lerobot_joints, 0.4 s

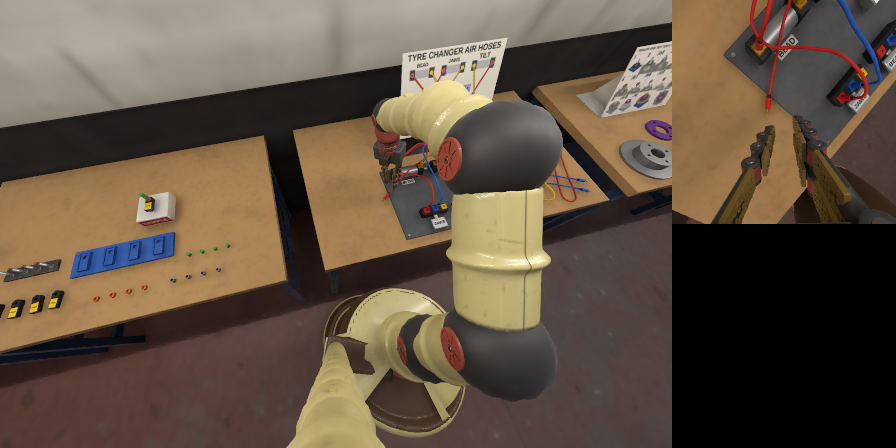R joints -16 5 43 82 -17 57 -133, 566 90 164, -2 -25 -97, -35 -91 24, 25. Torso joints 250. Base. Camera 37 205 859, 41 7 -91, 18 -98 0
{"j1.pos": -16.4, "j2.pos": 4.8, "j3.pos": 42.6, "j4.pos": 81.8, "j5.pos": -16.5, "j6.pos": 56.7, "j7.pos": -133.3, "grip.pos": 19, "t1.pos": 250.3, "forward.pos": 0.0, "left.pos": 0.0, "turn_left.pos": 0.0}

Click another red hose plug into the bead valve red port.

{"j1.pos": -5.4, "j2.pos": 10.2, "j3.pos": 41.8, "j4.pos": 79.4, "j5.pos": 4.9, "j6.pos": 56.3, "j7.pos": -157.7, "grip.pos": 19, "t1.pos": 253.8, "forward.pos": 0.0, "left.pos": -0.1, "turn_left.pos": 0.0}
